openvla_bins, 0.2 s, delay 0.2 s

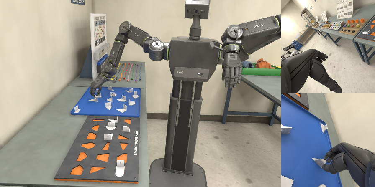R -304 10 1435, -20 83 52, -79 18 -59, 11, tips 12 28 105, 20 51 105, 5 51 105, -8 34 55, -18 33 50. L 348 -49 869, -4 93 35, 18 -34 92, 81, tips 13 10 103, 18 -89 104, 3 -90 105, -11 -90 102, -24 -88 86. Base. Camera 571, 4 -94 -35

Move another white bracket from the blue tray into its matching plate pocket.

128 130 129 128 128 128 0 128 130 128 128 126 128 128 126 128 128 128 128 128 128 128 128 128 128 128 128 128 255 128 128 128 128 128 128 128 128 128 128 128 128 128 128 128 128 128 128
